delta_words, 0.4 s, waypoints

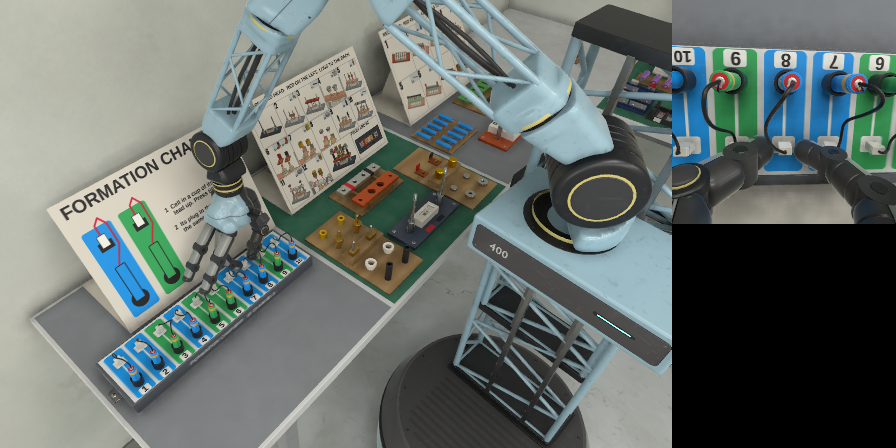R -199 851 755, 7 98 -16, -67 -7 -74, 17, tips 0 -22 175, 30 124 157, 0 19 178, -30 125 157. Base. Camera 915, 0 70 71, 100 -1 0

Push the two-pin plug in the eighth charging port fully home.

R left 2 down 1 close 10t500505500i500500500m500494500r500500500 B500500500
